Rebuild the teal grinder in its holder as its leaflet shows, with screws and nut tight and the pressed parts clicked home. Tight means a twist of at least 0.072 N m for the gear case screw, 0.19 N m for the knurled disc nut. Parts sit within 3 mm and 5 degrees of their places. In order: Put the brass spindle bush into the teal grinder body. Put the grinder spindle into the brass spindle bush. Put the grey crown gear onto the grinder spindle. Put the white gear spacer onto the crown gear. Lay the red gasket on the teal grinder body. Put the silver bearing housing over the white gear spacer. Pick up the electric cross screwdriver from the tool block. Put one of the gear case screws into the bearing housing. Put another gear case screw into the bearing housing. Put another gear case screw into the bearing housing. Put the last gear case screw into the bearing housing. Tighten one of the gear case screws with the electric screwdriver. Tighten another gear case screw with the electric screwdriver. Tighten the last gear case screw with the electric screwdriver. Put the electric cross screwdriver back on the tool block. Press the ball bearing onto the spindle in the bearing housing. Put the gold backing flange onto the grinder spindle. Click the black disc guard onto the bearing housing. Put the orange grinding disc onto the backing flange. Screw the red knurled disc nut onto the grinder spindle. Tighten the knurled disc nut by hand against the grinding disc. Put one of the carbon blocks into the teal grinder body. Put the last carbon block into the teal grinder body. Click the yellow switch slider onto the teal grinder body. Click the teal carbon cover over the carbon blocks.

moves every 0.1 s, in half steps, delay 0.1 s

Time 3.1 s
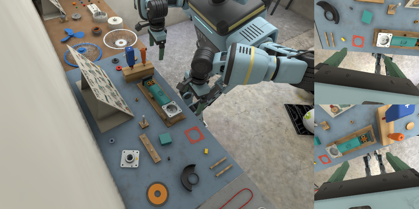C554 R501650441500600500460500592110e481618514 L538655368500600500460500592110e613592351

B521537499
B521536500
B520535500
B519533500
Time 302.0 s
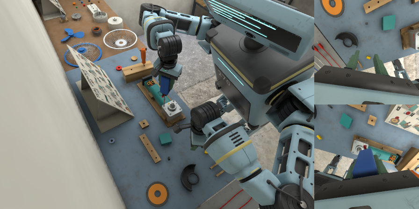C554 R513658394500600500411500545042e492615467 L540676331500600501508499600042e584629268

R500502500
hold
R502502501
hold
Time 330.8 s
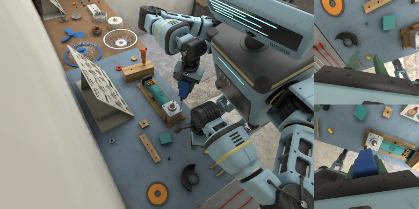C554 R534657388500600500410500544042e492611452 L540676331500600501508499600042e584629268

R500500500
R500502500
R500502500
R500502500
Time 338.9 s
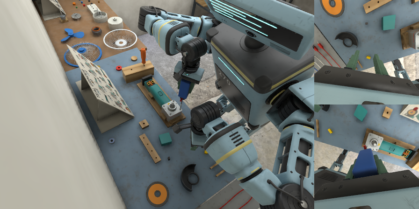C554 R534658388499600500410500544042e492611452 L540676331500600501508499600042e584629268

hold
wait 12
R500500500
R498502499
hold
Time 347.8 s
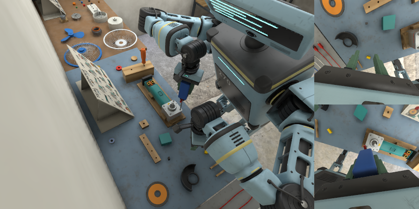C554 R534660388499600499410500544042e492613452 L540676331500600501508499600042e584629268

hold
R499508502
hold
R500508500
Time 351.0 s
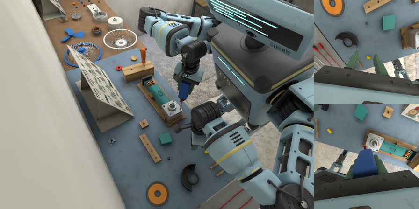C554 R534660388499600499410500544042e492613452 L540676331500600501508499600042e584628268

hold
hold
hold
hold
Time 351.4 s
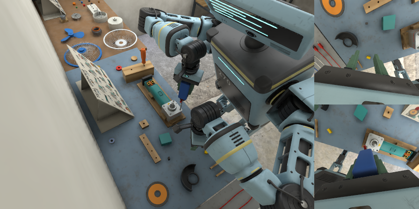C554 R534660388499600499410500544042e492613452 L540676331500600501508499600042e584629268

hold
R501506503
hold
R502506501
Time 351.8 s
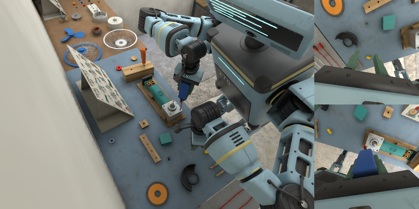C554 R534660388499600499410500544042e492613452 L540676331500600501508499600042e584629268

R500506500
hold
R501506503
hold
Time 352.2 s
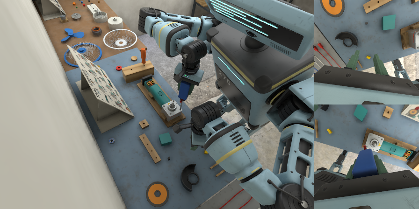C554 R534660388499600499410500544042e492613452 L540676331500600501508499600042e584629268

R499506502
hold
hold
hold
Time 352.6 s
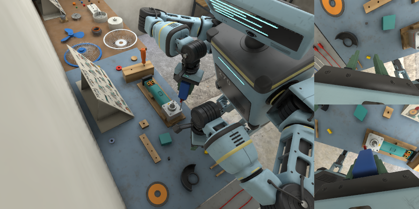C554 R534660388499600499410500544042e492613452 L540676331500600501508499600042e584629268

R502504501
hold
R501508503
R499506502
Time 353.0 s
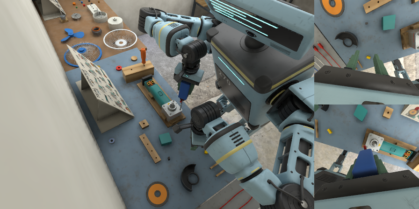C554 R534660388499600499410499545042e492613452 L540676331500600501508499600042e584629268

hold
hold
hold
R501508503
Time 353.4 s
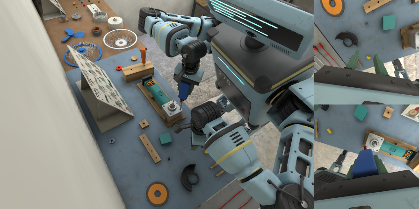C554 R534660388499600499410500544042e492613452 L540676331500600501508499600042e584629268

hold
R500504500
hold
R499506502
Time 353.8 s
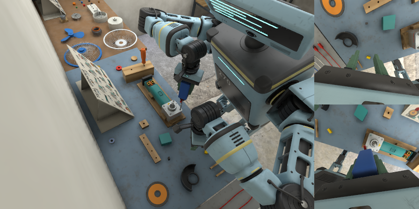C554 R534660388499600499410500544042e492613452 L540676331500600501508499600042e584629268

hold
hold
hold
hold
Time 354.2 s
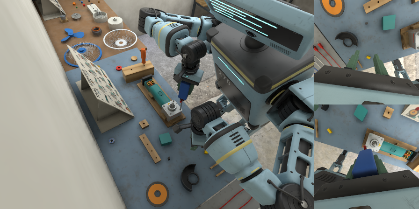C554 R534660388499600499410500544042e492613452 L540676331500600501508499600042e584629268

hold
hold
R502504501
hold
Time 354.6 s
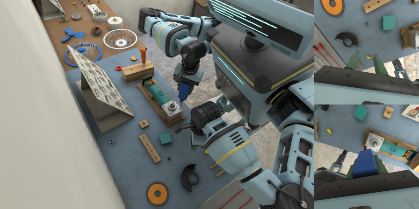C554 R534660388499600499410500544042e492613452 L540676331500600501508499600042e584629268

hold
R499506502
hold
hold
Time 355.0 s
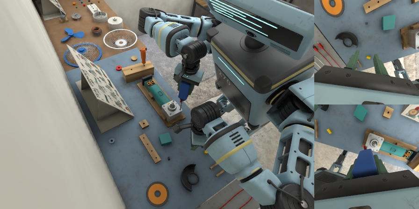C554 R534660388499600499410500544042e492613452 L540676331500600501508499600042e584629268

R501506503
hold
R500506500
hold
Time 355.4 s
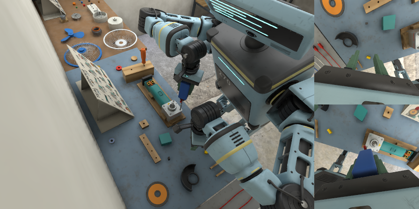C554 R534660388499600498410500544042e492613452 L540676331500600501508499600042e584629268

hold
hold
R501506503
hold
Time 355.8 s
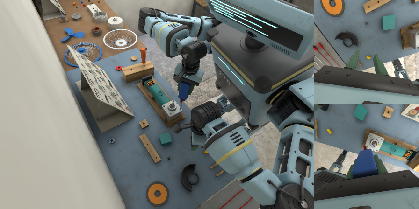C554 R534660388499600499410500544042e492613452 L540676331500600501508499600042e584629268

R499504502
hold
hold
R501506503
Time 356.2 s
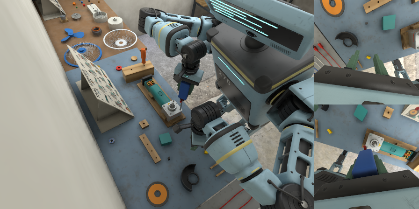C554 R534660388499600499410500544042e492613452 L540676331500600501508499600042e584629268

R502504501
hold
hold
hold
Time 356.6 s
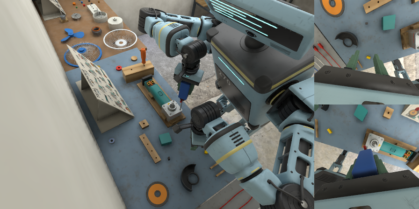C554 R534660388499600499410500544042e492613452 L540676331500600501508499600042e584629268

hold
R501504503
R499504502
hold
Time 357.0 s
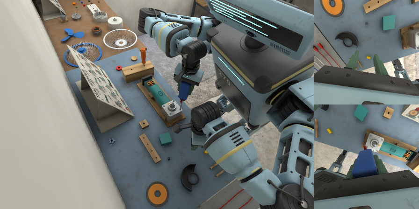C554 R534660388499600499410500544042e492613452 L540676331500600501508499600042e584628268

hold
R501506503
R502504501503500499500
hold
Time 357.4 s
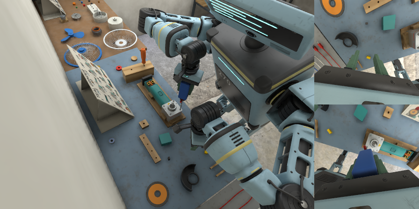C554 R534661388499600498410500544042e491613452 L540676331500600501508499600042e584629268

hold
R501504503
hold
hold
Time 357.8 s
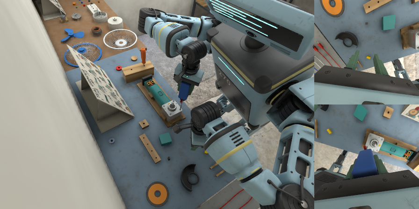C554 R534661388499600499410499544042e492613452 L540676331500600501508499600042e584629268

R501504503
R499504502504502497500
hold
hold
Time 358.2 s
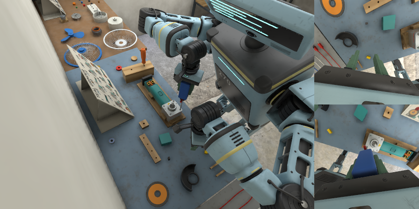C554 R534660388499600499410500544042e492613452 L540676331500600501508499600042e584628268

hold
hold
R499504502
R499506502
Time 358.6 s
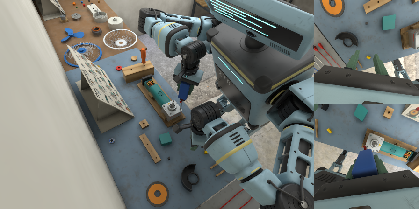C554 R534660388499600499410500544042e491613452 L540676331500600501508499600042e584628268

hold
R500504500
R499504497
hold
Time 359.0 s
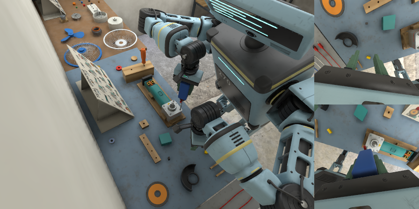C554 R534661388500600499410500544042e491614452 L540676331500600501508499600042e584629268

hold
hold
hold
hold
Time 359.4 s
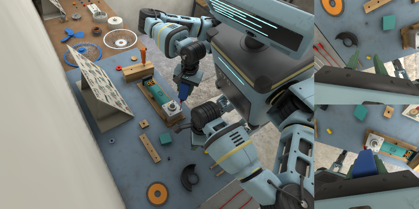C554 R533661387500600500410500544042e492614451 L540676331500600501508499600042e584629268

hold
hold
R499504502
R501504503
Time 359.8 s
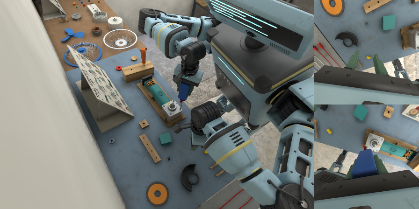C554 R533661387500600500410500545042e492614451 L540676331500600501508499600042e584629268

hold
hold
hold
hold
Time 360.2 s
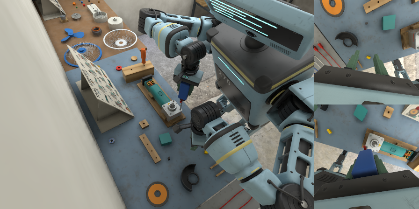C554 R534661388499600499410500545042e492614452 L540676331500600501508499600042e584629268

R499504502
hold
hold
hold
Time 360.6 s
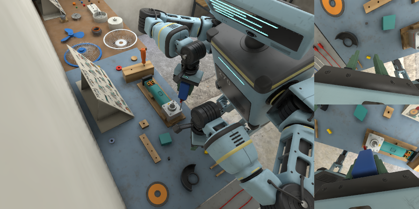C554 R534661388500600499410500545042e491614452 L540676331500600501508499600042e584629268

hold
hold
hold
hold
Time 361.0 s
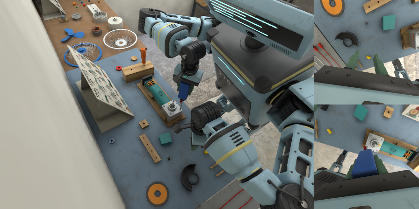C554 R533661388500600499411500545042e491614452 L540676331500600501508499600042e584629268

hold
hold
hold
hold
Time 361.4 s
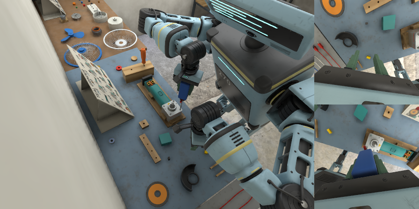C554 R534661388500600499410500544042e491614452 L540676331500600501508499600042e584629268

hold
hold
hold
R500506500
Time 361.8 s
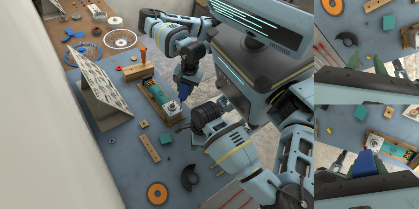C554 R533661388500600499410500543042e491614452 L540676331500600501508499600042e584629268

hold
hold
R498504499
R499502497
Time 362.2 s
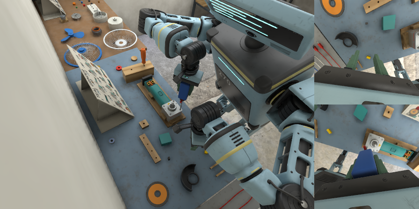C554 R534661387500600500410500545042e491614452 L540676331500600501508499600042e584629268

hold
R500504500
R499506502
hold
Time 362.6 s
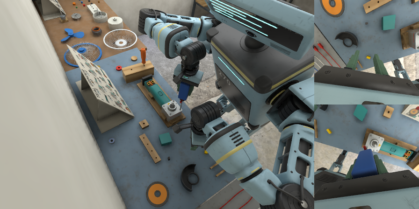C554 R534661387500600500411500545042e492614451 L540676331500600501508499600042e584629268

R499504502
R499504502
hold
hold
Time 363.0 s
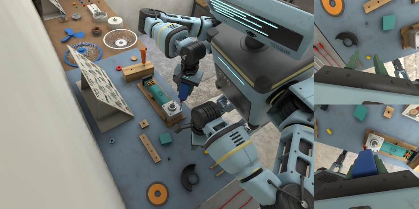C554 R533661387500600500410500545042e491614452 L540676331500600501508499600042e584629268

hold
R501504503
hold
hold
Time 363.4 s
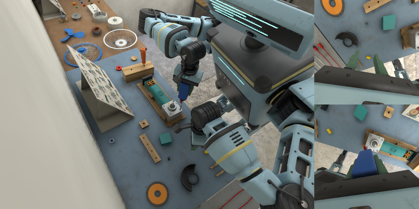C554 R533661387500600499410500544042e491614452 L540676331500600501508499600042e584629268

R500504500
hold
R499504502
hold
